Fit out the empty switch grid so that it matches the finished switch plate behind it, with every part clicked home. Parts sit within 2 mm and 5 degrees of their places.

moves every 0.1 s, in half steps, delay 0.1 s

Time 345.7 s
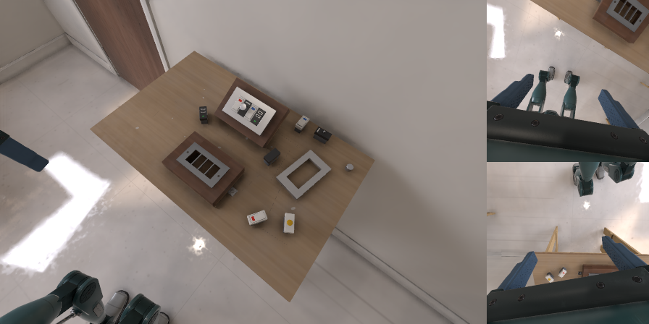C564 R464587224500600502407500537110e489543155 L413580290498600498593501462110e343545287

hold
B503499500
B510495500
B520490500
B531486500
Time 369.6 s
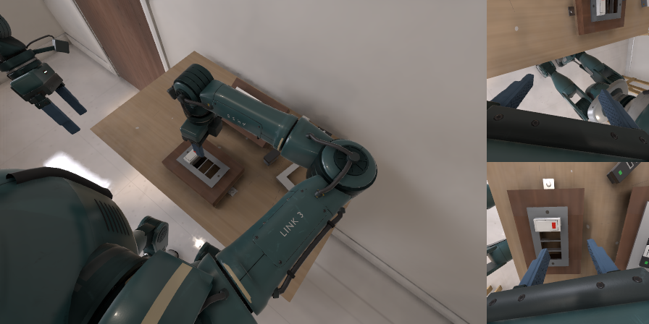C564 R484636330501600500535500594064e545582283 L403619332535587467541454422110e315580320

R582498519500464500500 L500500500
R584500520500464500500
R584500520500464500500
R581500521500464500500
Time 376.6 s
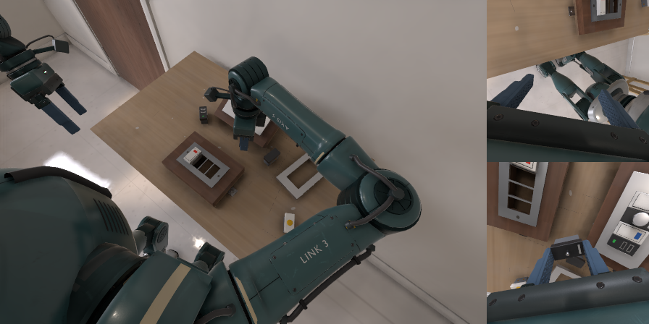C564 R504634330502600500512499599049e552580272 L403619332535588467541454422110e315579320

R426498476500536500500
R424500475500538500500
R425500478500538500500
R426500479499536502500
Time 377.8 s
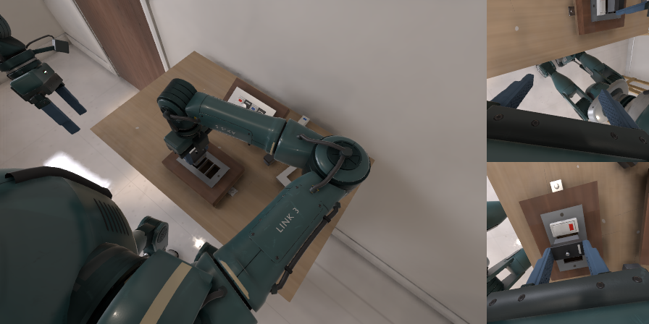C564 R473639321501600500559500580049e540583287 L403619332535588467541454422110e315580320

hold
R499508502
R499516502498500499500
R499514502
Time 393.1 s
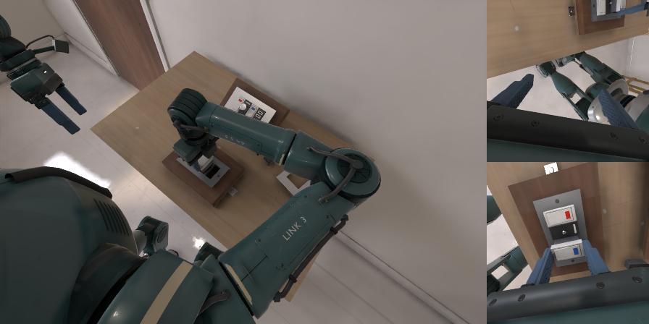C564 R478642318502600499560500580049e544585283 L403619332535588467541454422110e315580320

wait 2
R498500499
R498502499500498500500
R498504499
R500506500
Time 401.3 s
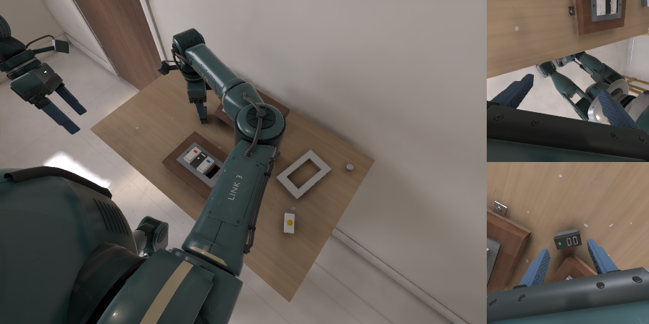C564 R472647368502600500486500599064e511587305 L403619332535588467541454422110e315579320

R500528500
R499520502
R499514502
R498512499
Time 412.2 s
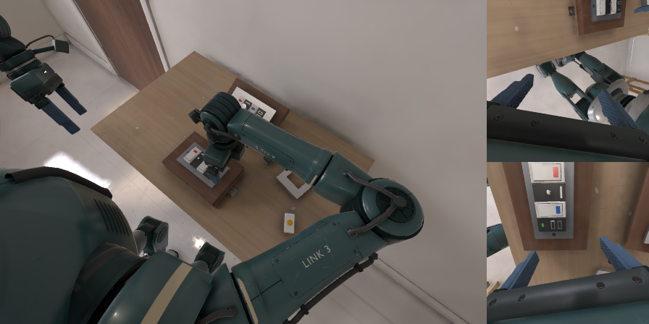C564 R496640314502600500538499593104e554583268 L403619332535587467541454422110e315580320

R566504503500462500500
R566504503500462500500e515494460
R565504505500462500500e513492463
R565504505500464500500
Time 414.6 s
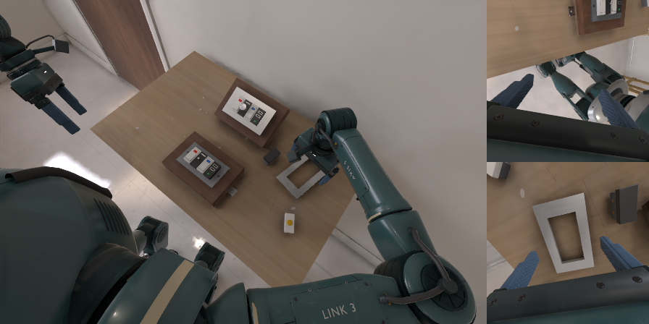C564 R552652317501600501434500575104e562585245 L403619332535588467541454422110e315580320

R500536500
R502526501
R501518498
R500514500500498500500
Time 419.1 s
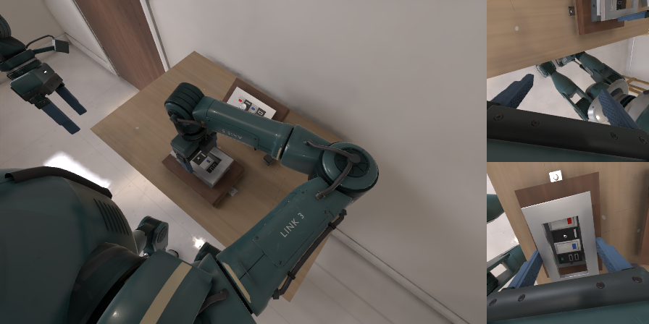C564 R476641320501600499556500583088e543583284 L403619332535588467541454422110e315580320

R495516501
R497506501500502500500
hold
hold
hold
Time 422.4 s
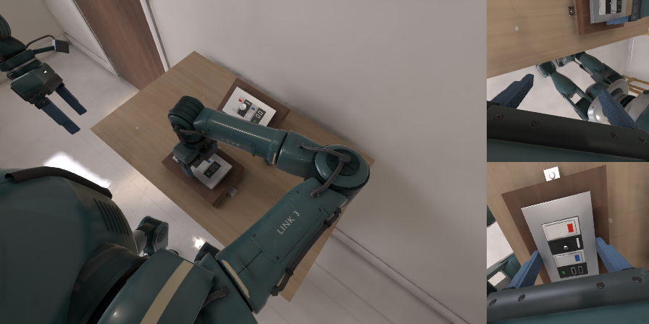C564 R475649320501600499559500581088e542587285 L403619332535588467541454422110e315580320

R500506500
hold
hold
hold
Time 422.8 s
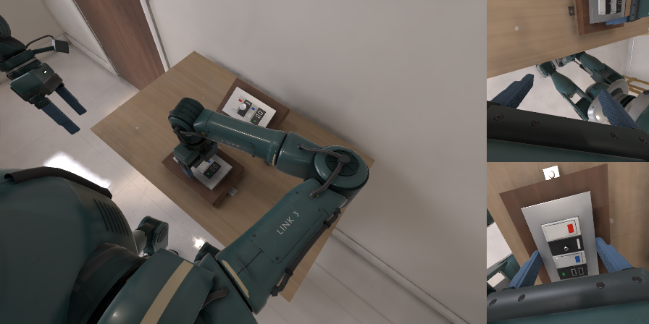C564 R475650320501600499559500581088e542587285 L403618332535588467541454422110e315580320

R499506502
R499510502
R499512502
R500516500
R500520500
R500524500
R500526500
R500530500
R500532500
R500530500
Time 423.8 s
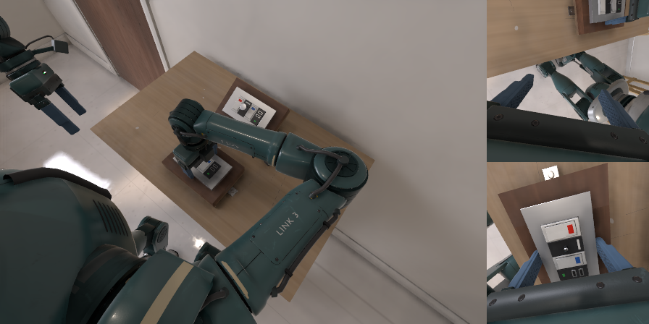C564 R475651320501600499560500580088e542588285 L403619332535588467541454422110e315580320

hold
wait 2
R500526500
R500522500
R500516500
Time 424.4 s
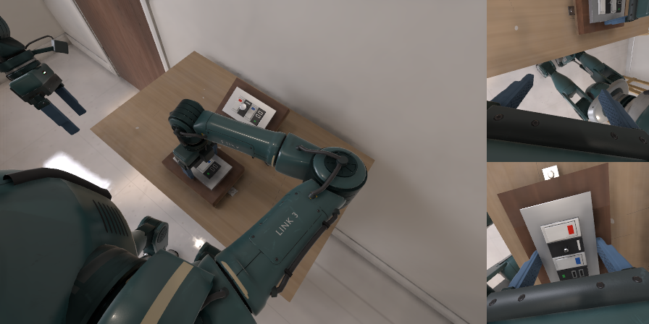C564 R475651320501600499560500580088e542588285 L403619332535588467541454422110e315580320

R502512501
R502508501
R502502501
R500498500
R500494500
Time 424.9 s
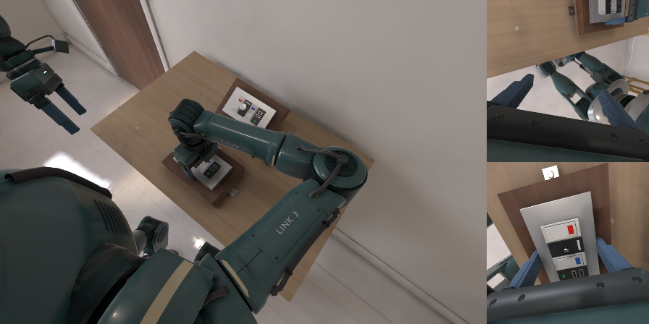C564 R475651320501600499560500580088e542588285 L403619332535588467541454422110e315580320

hold
hold
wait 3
R500496500
R500492500
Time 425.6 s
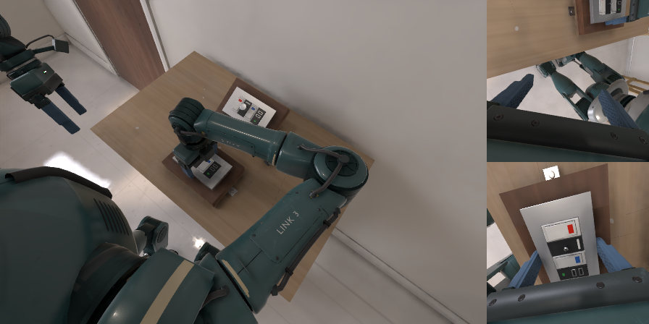C564 R475650320501600499559500581088e542588285 L403618332535588467541454422110e315580320

R500490500
R500492500
hold
hold
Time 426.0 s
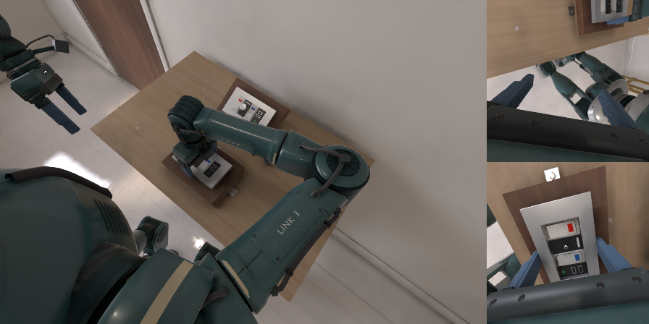C564 R475649320501600499559500581088e542587285 L403618332535588467541454422110e315580320

R500504500
R500508500
R500508500
R500508500
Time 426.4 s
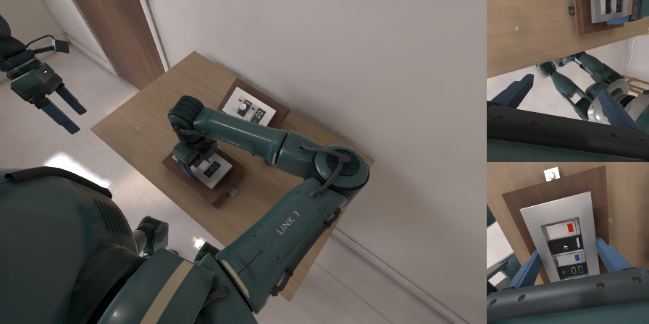C564 R475650320501600499559500581088e542587285 L403619332535588467541454422110e315580320

R500508500
R500508500
hold
hold
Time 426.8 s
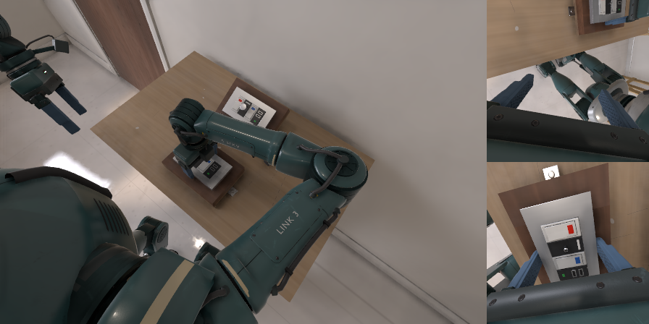C564 R475651320501600499559500581088e542588285 L403618332535588467541454422110e315580320

R500502500500500500514
R500502500500500500508
hold
hold
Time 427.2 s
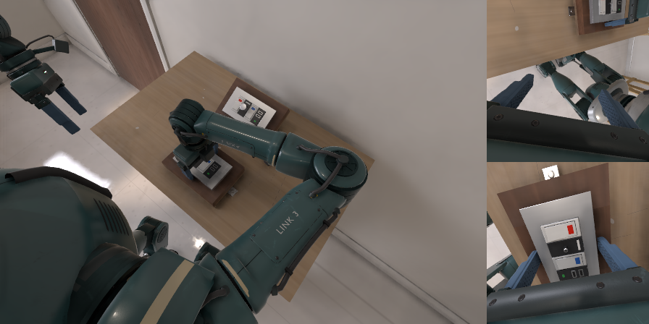C564 R475651320501600499559500581096e542588285 L403619332535588467541454422110e315580320

hold
R500496500
R500492500
R500492500
hold
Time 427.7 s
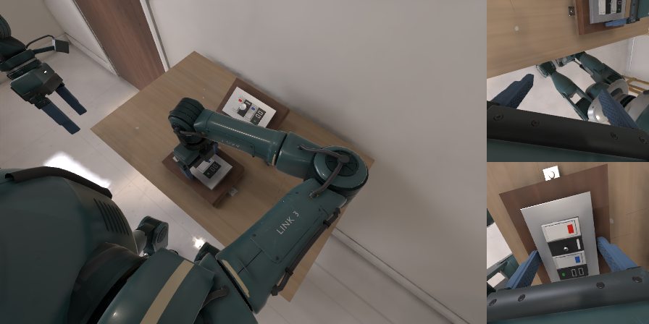C564 R475650320501600499559500581096e542587285 L403619332535588467541454422110e315580320

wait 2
R500500500500500500460
R500500500500500500460
R500500500500500500460
R500500500500500500460
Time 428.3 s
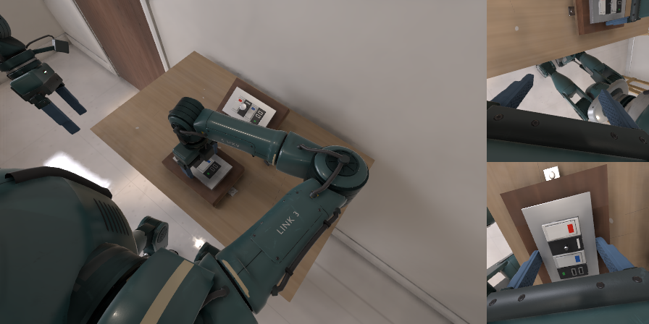C564 R475650320501600499559500581088e542587285 L403619332535588467541454422110e315580320

R500500500500500500490
R500500500500500500490
R500502500500500500490
hold
R502504501
hold
R500504500
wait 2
R502506501
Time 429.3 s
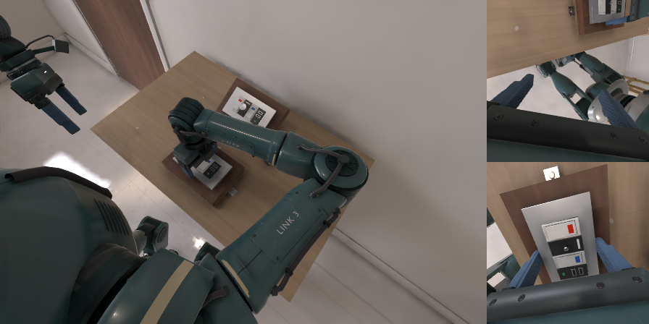C564 R475650320501600499559500581088e542588285 L403618332535588467541454422110e315580320

R502508501
R502510501
R500512500
R502516501
hold
R502518501
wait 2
R500516500
R500514500
R500512500
R500510500
R500508500
R500506500
R502504501
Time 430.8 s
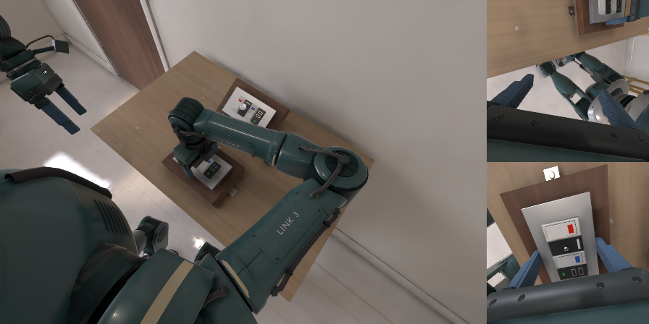C564 R475650320501600499559500581088e542588285 L403618332535588467541454422110e315580320

R502502501
R502500501
hold
R502498501
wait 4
R502496501
hold
hold
R502494501
hold
hold
R500492500
hold
hold
R502496501
R503502499500500500514
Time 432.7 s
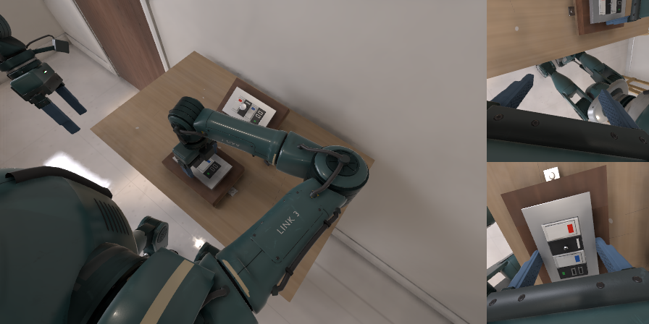C564 R475649320501600499559500581088e542587285 L403618332535588467541454422110e315580320

R500506500500500500508
R500504500
hold
R500498500
R500488500
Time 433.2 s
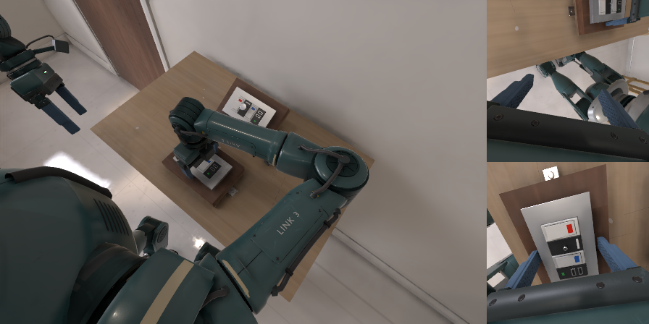C564 R476650320501600499559500581096e542588285 L403619332535588467541454422110e315580320

R500480500
R500484500
hold
hold
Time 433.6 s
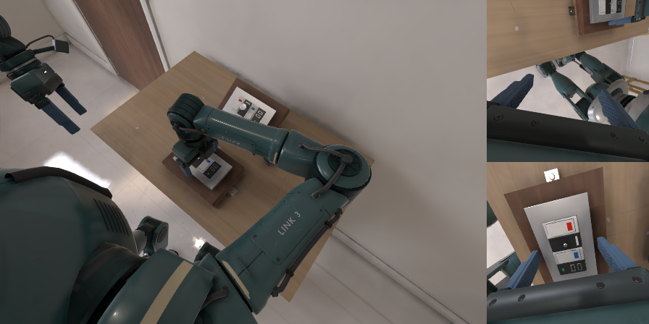C564 R476647320501600499559500581096e542586285 L403619332535588467541454422110e315580320

hold
R507500493500500500465
R514500488
R520500486
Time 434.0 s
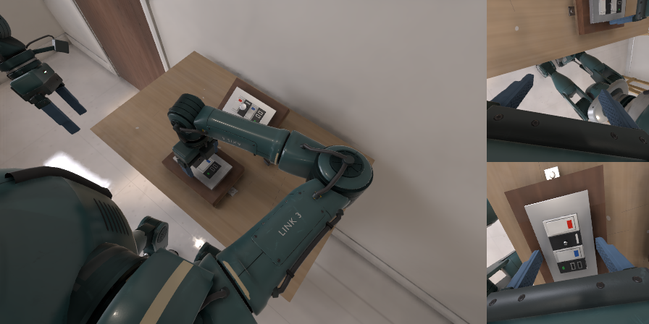C564 R477647319501600499559500581081e544586283 L403619332535587467541454422110e315580320

R518500485
R518502485
R517502487
R518500485
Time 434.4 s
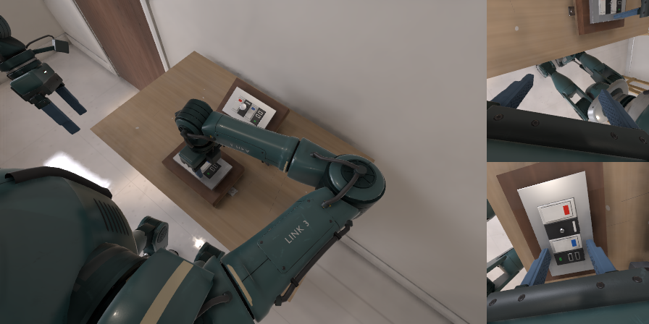C564 R481647316501600499559500581061e547586279 L403619332535587467541454422110e315580320

R516500486
R510502492
R504502498
R502504501
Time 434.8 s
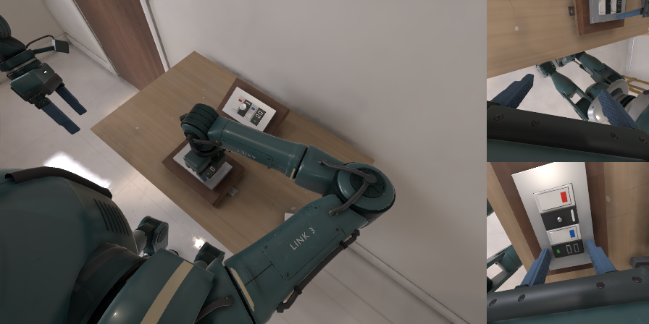C564 R483647314501600499559500581061e549586277 L403619332535588467541454422110e315580320

hold
R500502500
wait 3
R498500499500500500460
R498500499500500500460
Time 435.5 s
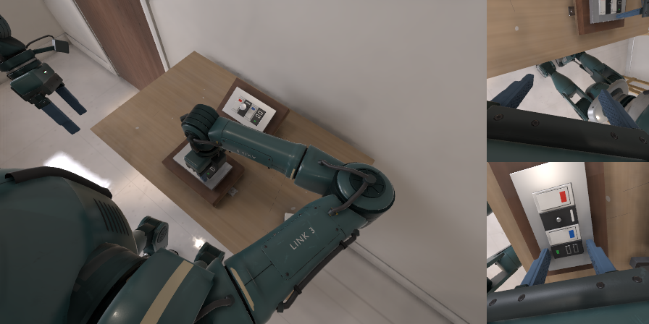C564 R483648314501600499559500581061e549586277 L403619332535588467541454422110e315580320

R501500498500500500460
R501500498500500500460
R500500500500500500490
R500500500498500499490
R500498500498500499490
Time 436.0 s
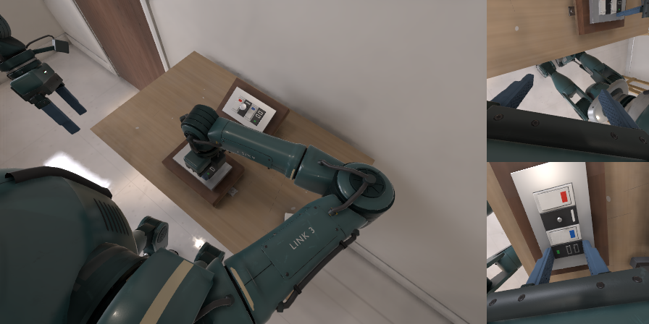C564 R483648314501600499559500581049e549586277 L403619332535588467541454422110e315580320

hold
R501496498
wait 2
R500498500
R500500500
R500504500
R500506500
R500508500
R500512500
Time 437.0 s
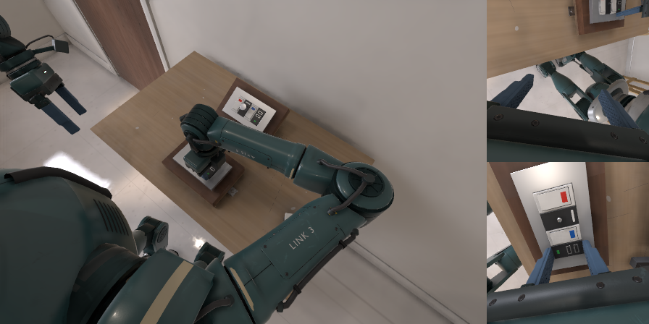C564 R483648314502600499559500581049e548586277 L403619332535588467541454422110e315580320

R500514500
R500514500
hold
hold
R500514500
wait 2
R500512500
R500510500
R501508498
R501506498
hold
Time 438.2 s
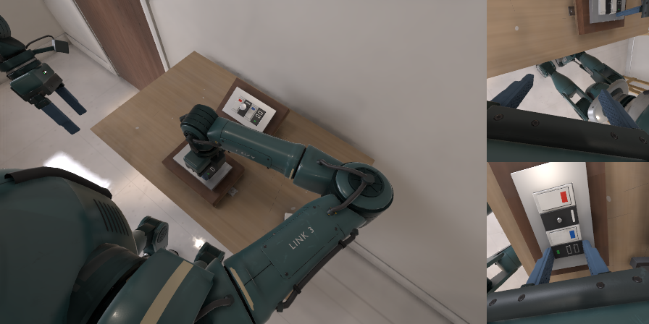C564 R483648314502600499559500581049e548586277 L403619332535588467541454422110e315580320

R501504498
R501502498
R501500498
hold
R500498500
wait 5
R501496498
hold
hold
R501498498
R501500498
hold
R501500498500500500515
R501500498500500500512
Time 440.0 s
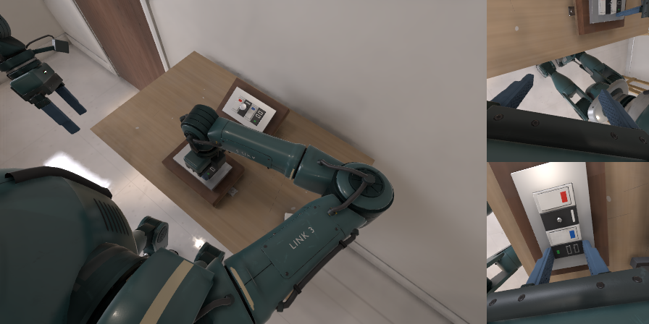C564 R483648314501600499559500581053e549586277 L403619332535588467541454422110e315580320

hold
hold
R500500500500500500535
R500498500
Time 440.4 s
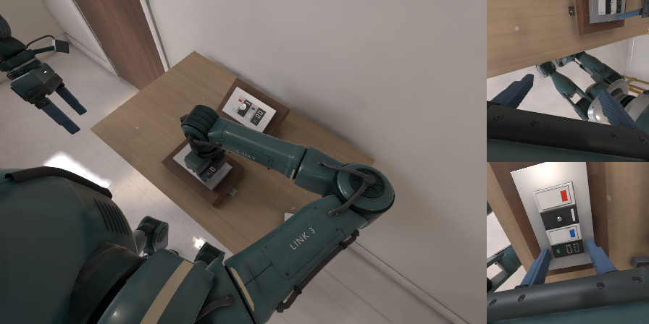C564 R483648314501600499559500581063e549586277 L403619332535588467541454422110e315580320

R500496500
R500496500
hold
hold
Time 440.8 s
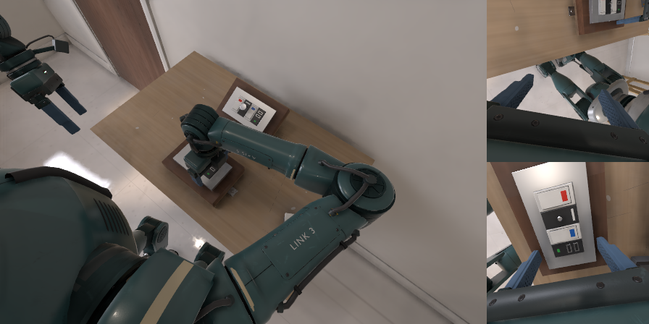C564 R483647314501600499559500581096e549586277 L403619332535588467541454422110e315580320

hold
hold
hold
R499502502
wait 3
R488500509
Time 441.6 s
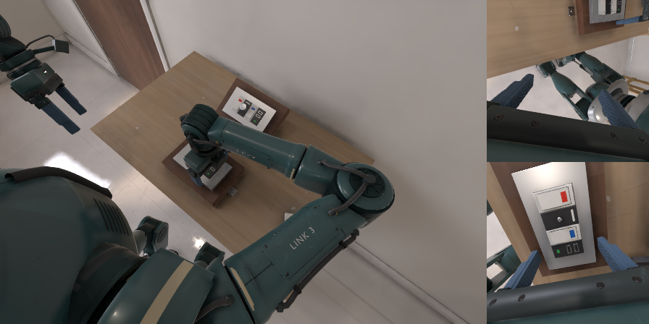C564 R483648314501600499559500581096e549586277 L403619332535588467541454422110e315580320

R474500519500502500500
R468500525
R471502524
R482504515
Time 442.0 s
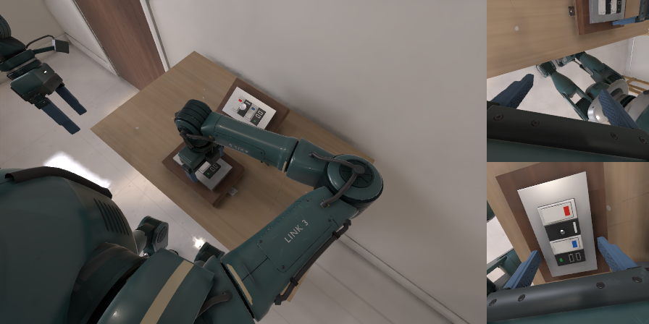C564 R478648318501600499560500580096e544587283 L403619332535588467541454422110e315580320

R491506506
R496508502
R496508502
R497508501
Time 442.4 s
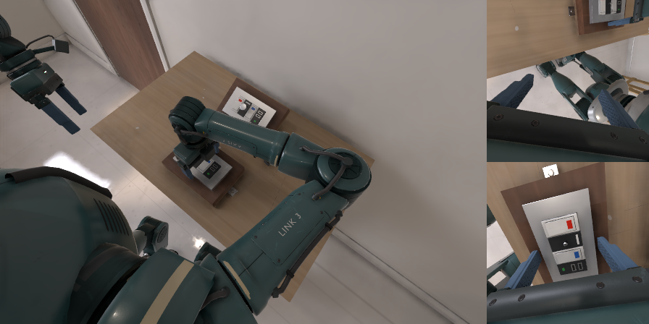C564 R476649319501600499560500580096e542588284 L403619332535588467541454422110e315580320

R499506502
R499504502
hold
hold
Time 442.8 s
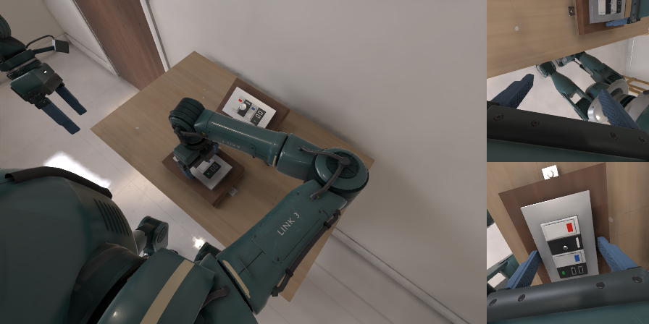C564 R476650320501600499560500580096e542588285 L403619332535588467541454422110e315580320

R501500498498500499460
R501500498498500499460
R500500500500500500460
R500500500500500500490
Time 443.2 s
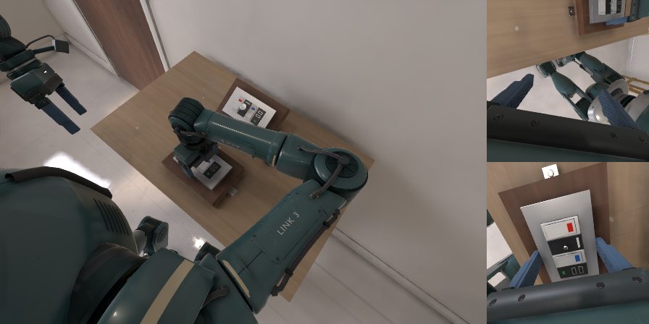C564 R476650320502600498560500580088e542588285 L403619332535588467541454422110e315580320

R500500500500500500490
R500500500500500500490
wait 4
R500502500
R500506500
R500508500
R500510500
R500512500
R500514500
hold
hold
R500512500
R500510500
R500508500
R500506500
R500504500
R500502500
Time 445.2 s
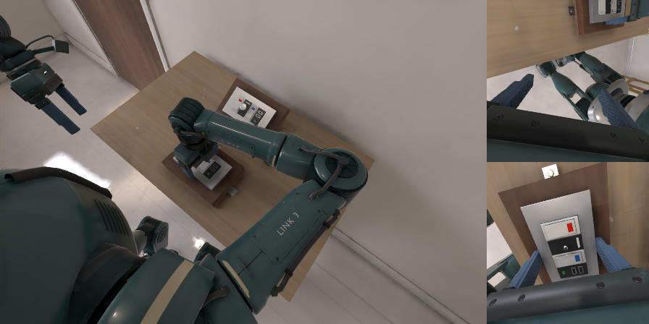C564 R476650320502600498560500580088e542588285 L403619332535588467541454422110e315580320

R500500500
R500498500
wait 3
R500496500
hold
hold
R500498500
R500500500500500500514
R500500500500500500508
hold
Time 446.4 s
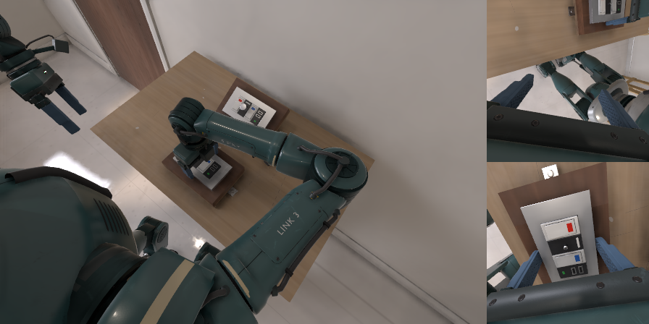C564 R476650320502600499560500580096e542588285 L403618332535588467541454422110e315580320

hold
R500500500
R500494500
R500490500e502484501
R500486500e502484501
R500486500
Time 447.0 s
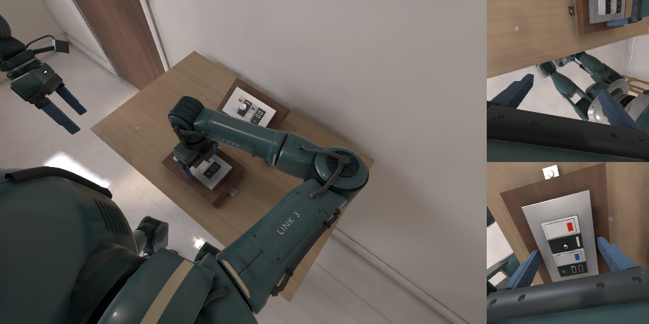C564 R476649320502600499560500580096e542586285 L403618332535588467541454422110e315580320

hold
hold
R500500500
hold
R499500502500500500465
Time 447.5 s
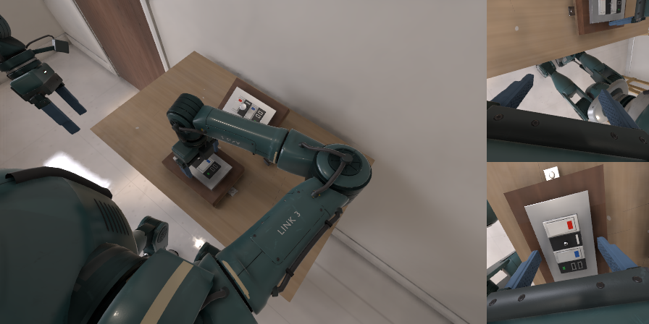C564 R476647320502600498560500580096e542586285 L403619332535588467541454422110e315580320

R491500506
R484500511
R480500514
R482500515
